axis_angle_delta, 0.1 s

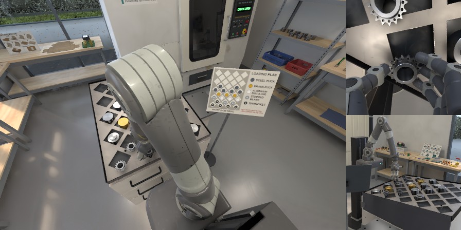R 411 90 48, 12 0 -99, 50 -87 6, 61, tips 0 -40 175, 30 32 177, 0 44 179, -30 32 177. Base. Head -27 48. Camera 11 121 798, 60 -31 -74, -45 -89 0

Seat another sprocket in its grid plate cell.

position: -0.4 0.0 -1.2; rotation: 0.72 -0.56 0.41 0.3; gripper: 4.6; thumb: 0.0 2.8 -0.8; index: 0.0 -1.1 -0.2; middle: 0.0 -2.6 -0.5; ring: 0.0 -1.1 -0.2
base: 0.0 0.0 0.0
